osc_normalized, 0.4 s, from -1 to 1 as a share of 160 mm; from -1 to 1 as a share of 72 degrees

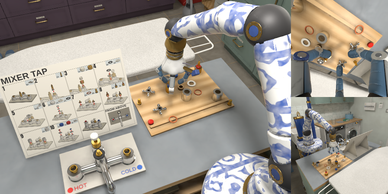R 550 91 109, 0 0 -100, -2 100 0, 46, tips 0 -31 132, 27 16 132, -27 16 133. Base. Camera -121 432 853, 64 -22 -73, -35 -94 -3

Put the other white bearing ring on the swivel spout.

[0.273, -0.506, -0.135, 0.001, 0.006, 0.037, 0.35, 0.000, 0.000, 0.000, 0.000, 0.000, 0.000, 0.000, 0.000, 0.000, 0.000, 0.000, 0.000]
